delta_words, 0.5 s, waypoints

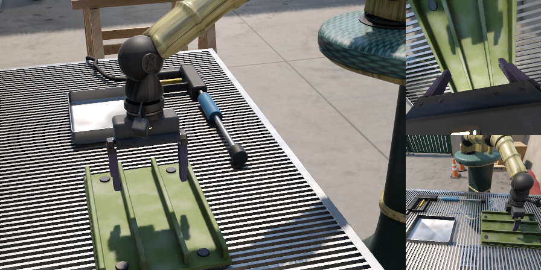R -105 576 949, 2 100 -9, -97 0 -24, 110. Camera 656, -1 46 89, 100 2 0

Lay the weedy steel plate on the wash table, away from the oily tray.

R right 19 up 49 away 15 tipaway 0
